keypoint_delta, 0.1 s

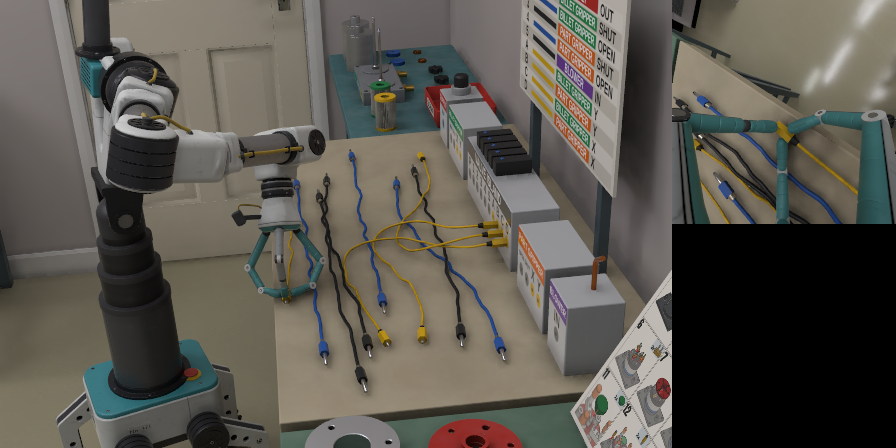R -146 890 1446, 3 86 -51, -1 51 86, 16, tips 0 -16 166, 11 6 165, -14 5 165. Base. Camera 877, -3 45 89, 100 6 0

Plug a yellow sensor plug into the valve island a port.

R501502499496506511496491485t500503499i499500500m504501500 B500500500
